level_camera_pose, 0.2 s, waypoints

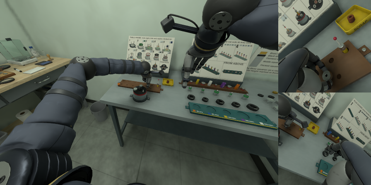R 179 179 321, 0 100 0, 37 0 93, 96, tips 15 -12 123, 21 106 124, 4 106 125, -13 107 122, -28 104 102. L 73 419 612, -1 100 0, -27 0 -96, 9, tips 15 -30 124, 16 -64 125, 6 -44 70, -10 -40 63, -21 -39 56. Camera 449, 0 62 78, 100 0 0
R545545330500600500537500593096t500500500i500500500m500500500r500500500l500500500 L518605403499600500473500404009t500500500i500500500m500500500r500500500l500500500

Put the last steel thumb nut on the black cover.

L518597403499600500473500404000t501490497i501510497m500500497r500500497l501500499
